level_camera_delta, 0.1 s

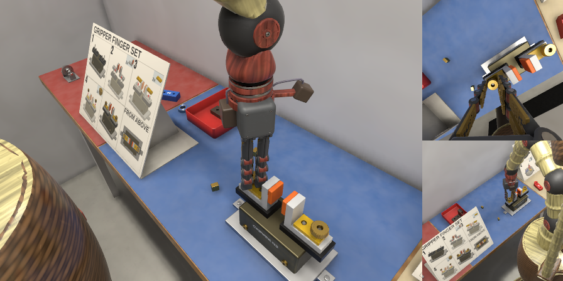R 37 414 374, 0 100 0, 16 0 -99, 26. Camera 554, -6 66 75, 100 9 0

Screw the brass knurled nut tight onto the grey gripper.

R500500500500502500488
